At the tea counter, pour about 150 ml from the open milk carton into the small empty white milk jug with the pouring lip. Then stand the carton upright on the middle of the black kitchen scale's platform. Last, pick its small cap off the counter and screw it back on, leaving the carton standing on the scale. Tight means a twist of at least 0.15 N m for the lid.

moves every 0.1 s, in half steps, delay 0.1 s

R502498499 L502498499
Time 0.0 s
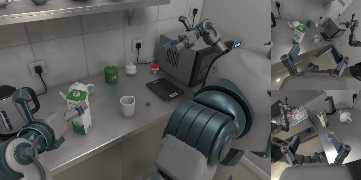C536 R541590457418531451464538585096e642621455 L453591350513530595590456501096e493633269

R502500499 L502500499
R502510499e509504504 L503510498e498508494
R503524498e516510506 L503522498e500520488
R504536500e516522506 L503534498e499532491
R504542500e514530503 L502542499e503538493
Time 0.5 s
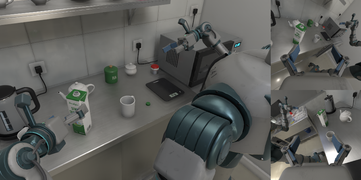C536 R541595457418531451464538585096e644623456 L454597350513530595590456501096e494637267

R502550499e513534501 L502550499e507542493
R502548499e510534501 L502548499e506540494
R502538499e507534503 L502538499e500538496
R502536499e505532504 L502536499e498536497
R502538499e505534504 L502538499e498538497
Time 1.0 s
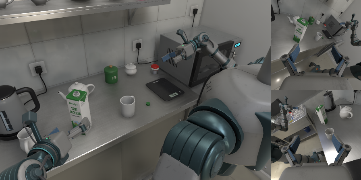C536 R541608457418531451464538585096e647632457 L453609350513530595590456501096e495648266

R503540498e505536504 L502538499e498540497
R503542498e507536503 L503540498e501540497
R502538499e505534504 L503538498e498538497
R503536501e503534505 L502538499e498538497
R502540499e504536502 L502540499e499540498
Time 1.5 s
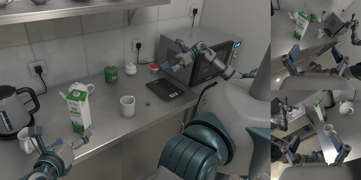C536 R541618457418531451464538585096e649640457 L454620350513530595590456501096e495657265

R502540499e505534504 L502538499e499540498
R503538498e505534504 L502538499e498538497
R503534498e506530506 L502534499e495536496
R502524499e504526510 L503524498e491532496
R502510499e503512508 L503512498e493518497
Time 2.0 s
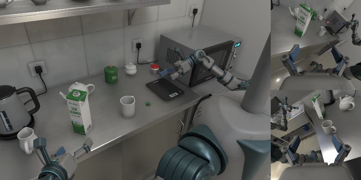C536 R541630457418531451464538585096e650650459 L454631350513530595590456501096e494669264

Re502500503 L502502499
hold
R503500498
hold
hold
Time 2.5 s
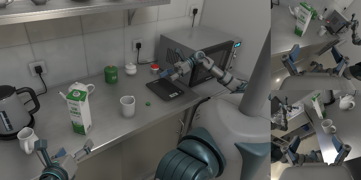C536 R541630457418531451464538585096e651650459 L454631350513530595590456501096e494669264

E508495
E529481
E552465
E562458
E550466
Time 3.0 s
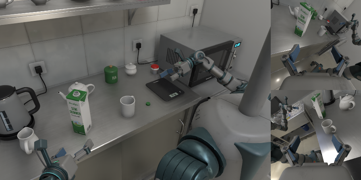C536 R541630457418531451464538585096e651650459 L454632350513530595590456501096e494669264

hold
hold
hold
hold
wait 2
L486496536505506509500
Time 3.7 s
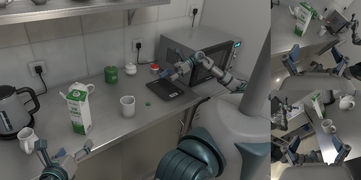C536 R541630457418531451464538585096e651650459 L454632350513530595590456501096e494669264

L468494573508512520500
L462494587510514524500
L461496585511514522500
L463494583511514522500
L463494583511514524500
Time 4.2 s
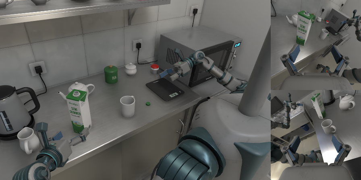C536 R541630458418531451464538585096e651650459 L444631370520525595595472487096e478666275

L461494585512514526500
L461494585511514524500e453494586
L461494585511512524500
L466494580511512522500
L480494550507506515500
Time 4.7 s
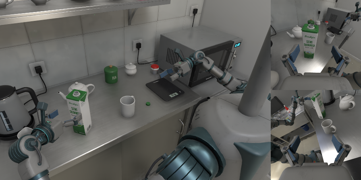C536 R541630458418531451464538585096e651650459 L433631393528521594596496472096e465662297

hold
hold
hold
L501496498500500500500
L500498500
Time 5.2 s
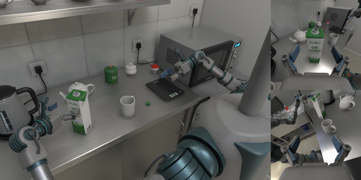C536 R541630457418531451464538585096e651650459 L432630397529521593596500470096e465662299

L505506517
L516520545
L522530564
L521532569
L519526563
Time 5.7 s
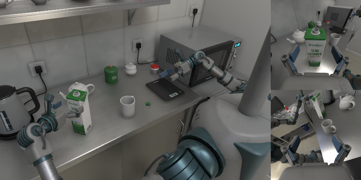C536 R541630457418531451464538585096e651650459 L435635407529521593595500470096e466665307

L518516553500498500500
L515506535
L509500514
hold
hold
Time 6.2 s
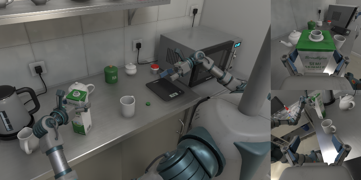C536 R541630458418531451464538585096e651650459 L438639418529521593596500471096e466666312

hold
hold
hold
L501494496
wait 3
L501498498500500500460
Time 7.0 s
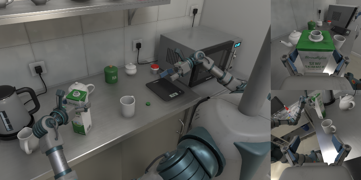C536 R541630458418531451464538585096e651650459 L438639417529521593596500471096e466666311

L501498498500500500460
L501496498500500500460
L501496498500500500460
L501498498500500500490
L501498498500500500490
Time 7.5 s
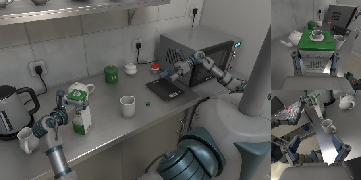C536 R541630458418531451464538585096e651650459 L438639417529521593596500471066e466666311

L501498498500500500490
hold
hold
hold
hold
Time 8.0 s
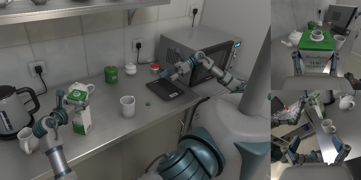C536 R541630458418531451464538585096e651650459 L438639417529521594596500471066e466666311

L500466494e491490511
L496438489
L490430482
L485444477501498498500
L478462477502492487500
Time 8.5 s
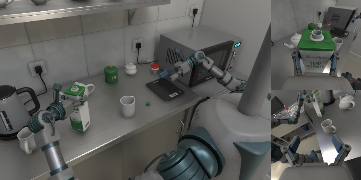C536 R541630458418531451464538585096e651650459 L436630415529522593596499471066e463662312

L475480478503484476500
L472496477501482470500
L467500475501482470500
L465504473499480471500
L465504473499480471500
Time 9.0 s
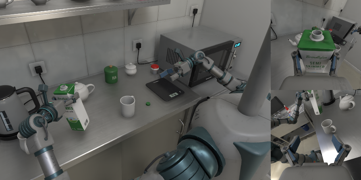C536 R541630458418531451464538585096e651650459 L428626409519515597596476485066e464662306

L465506473499482471500
L465506473501482470500e509510489
L465506473501482468500e510510491
L463504474501480468500
L463506474499480469500
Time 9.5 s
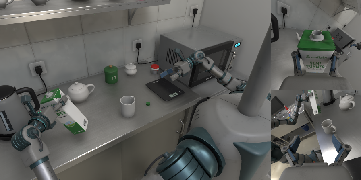C536 R541630458418531451464538585096e651650459 L418629402506511599586450501066e466664302

L464506471499482471500
L464506471501482470500
L465504473501480468500
L465506473501480468500
L467510475501482470500
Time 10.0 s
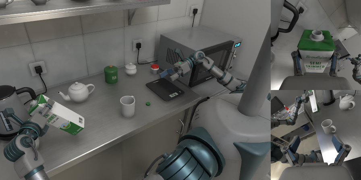C536 R541630458418531451464538585096e651650459 L407632395491511599568428515066e467664296

L476528482502490472500
L484542490504496474500
L491534497506500477500
L495514497507500481500
L499504498506500486500
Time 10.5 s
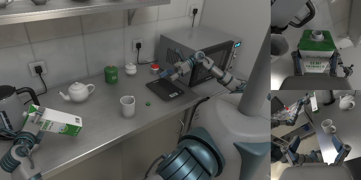C536 R541630458418531451464538585096e651650459 L401640392488511599549414516066e469666297

L504502499504500486500
L506500498504500486500
L504502499503500489500
L504500499502500493500
L504498499502500493500
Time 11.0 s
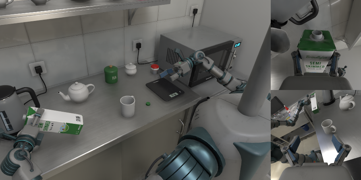C536 R541630457418531451464538585096e651650459 L401642392489509599540409513066e470667297

hold
hold
hold
hold
hold
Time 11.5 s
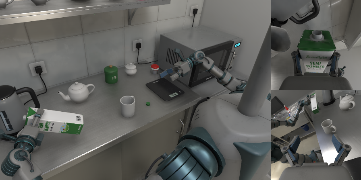C536 R541630457418531451464538585096e651650459 L401642392489509599539409513066e470667297

L504494499e501504510
hold
L504494501
hold
hold
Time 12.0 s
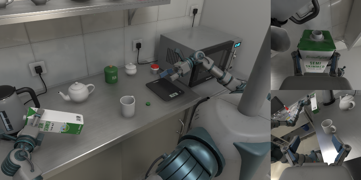C536 R541630458418531451464538585096e651650459 L402642392489509599539409513066e470668298

L502498493505500484500
L501502491510500472500
L500508492510500472500
L498508494508500477500
L497506497506500479500
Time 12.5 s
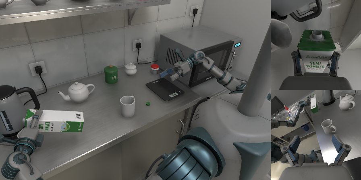C536 R541630457418531451464538585096e651650459 L401644391490505599523403507066e472670298

L498504499505500482500
L499500498504500486500
L501498498505498488500
L501496498503498489500
L502496499503500491500
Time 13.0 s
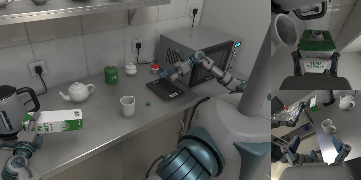C536 R541630457418531451464538585096e651650459 L400646390490502599510401503066e472670299

L502494499504502493500
L504496499502500493500
hold
L503494497503500495500
L501494498
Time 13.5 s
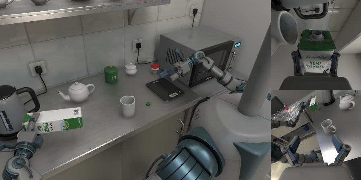C536 R541630457418531451464538585096e651650459 L400646391490501599505400502066e472670299

hold
hold
hold
hold
hold
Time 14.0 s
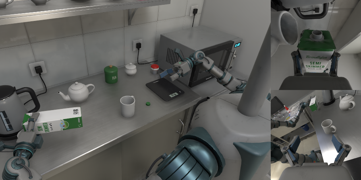C536 R541630457418531451464538585096e651650459 L400646390490501600504400501066e472670299

hold
hold
hold
L504494499501500496500
hold
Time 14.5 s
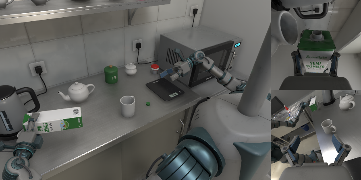C536 R541630457418531451464538585096e651650459 L400646390490501600504400501066e472670299

L502494499501500496500
hold
hold
hold
hold
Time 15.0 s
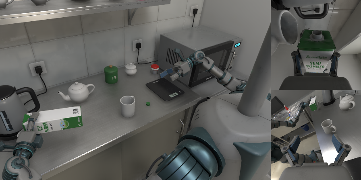C536 R541630457418531451464538585096e651650459 L400646391490501600502400501066e472670299

hold
hold
hold
hold
L503492497503500497500
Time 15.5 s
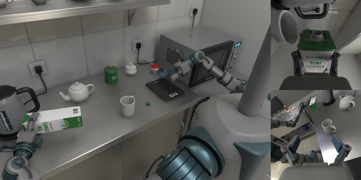C536 R541630457418531451464538585096e651650459 L400646391490501600502400501066e472670299

L503492497503500495500
hold
L502494499501500496500
hold
hold
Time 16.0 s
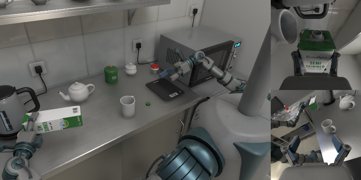C536 R541630457418531451464538585096e651650459 L400645390490500600499400500066e472670299

hold
hold
hold
hold
hold
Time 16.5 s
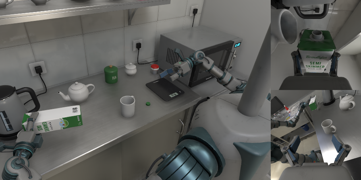C536 R541630457418531451464538585096e651650459 L400645390490500600499400500066e472670299

L502492499501500498500
hold
L504492499503500495500
L504492499
hold
